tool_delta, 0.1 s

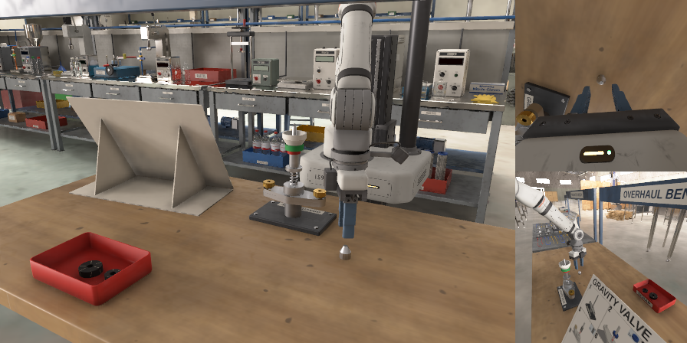R 166 353 729, 0 100 0, -4 0 -100, 40. Base. Camera 420, 0 31 95, 100 1 0

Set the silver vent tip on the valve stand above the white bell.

R500500505501499482500 B500500500
